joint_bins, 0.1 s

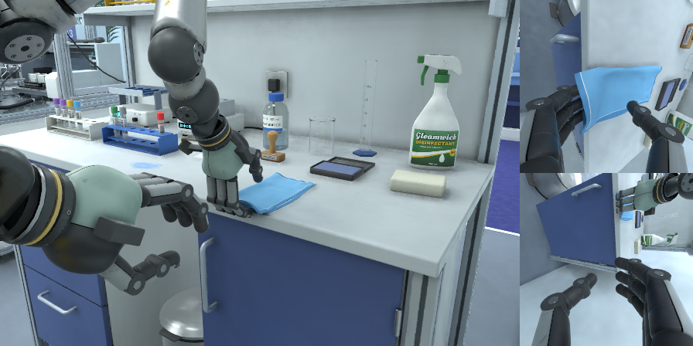R joints 60 21 -55 93 -62 2 57, 540 138 971, 0 85 -52, 1 52 85, 26, tips 0 -23 145, 23 21 147, 0 21 147, -23 21 146. L joints -48 142 19 128 -72 -7 72, 394 464 891, -1 57 -82, 0 82 57, 61, tips 0 40 145, 23 -39 146, 0 -39 146, -23 -38 146. Torso joints 682. Camera 847 -145 1176, -54 78 -31, 82 57 0

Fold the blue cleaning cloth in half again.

128 128 128 128 128 128 128 54 128 128 128 128 128 128 128 128 128 128 128 128 127 129 129 128 128 128 129 110 128 126 128 128 130 128 128 130 128 128 130 128 128
